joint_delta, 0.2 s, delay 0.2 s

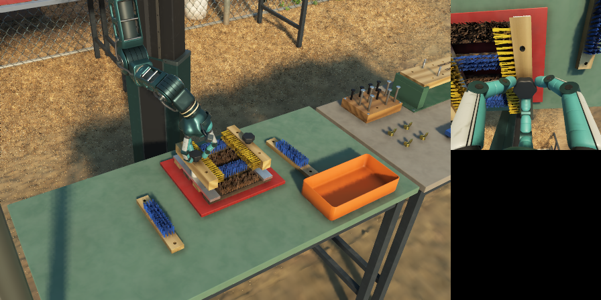R joints -56 5 98 32 -80 125, 236 338 127, 0 0 -100, 38 -92 1, 39, tips 0 -28 152, 23 13 152, -25 15 152. Torso joints 835. Base. Camera 1284 862 1044, -74 -30 -61, -40 92 4

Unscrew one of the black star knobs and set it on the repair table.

R462467540364614758489t500505499i492495497m509495497 B500500500
